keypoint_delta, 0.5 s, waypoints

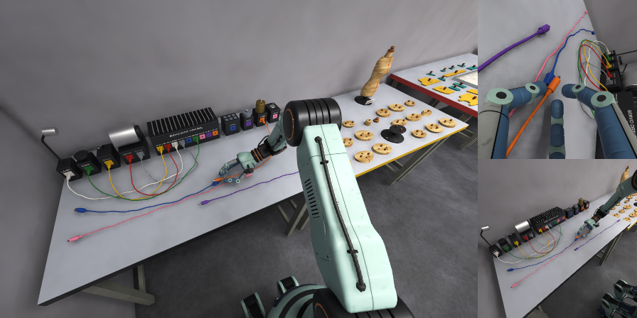R -64 641 481, -85 44 -28, -49 -47 73, 21, tips 0 -25 147, 13 8 147, -13 7 147. Base. Camera 681, 0 75 67, 100 0 0

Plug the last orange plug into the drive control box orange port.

R496508509511498479502495483t500499499i500500499m500500500 B499500500
